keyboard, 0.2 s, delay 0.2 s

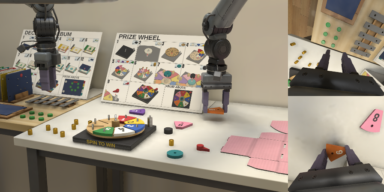R 240 380 1323, 0 100 1, -100 0 -4, 57. L -340 312 1393, 0 100 0, 23 0 97, 38. Base. Camera 421, 0 24 97, 100 1 0

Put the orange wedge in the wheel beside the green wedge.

R> a49 r20 s22 q25 x10
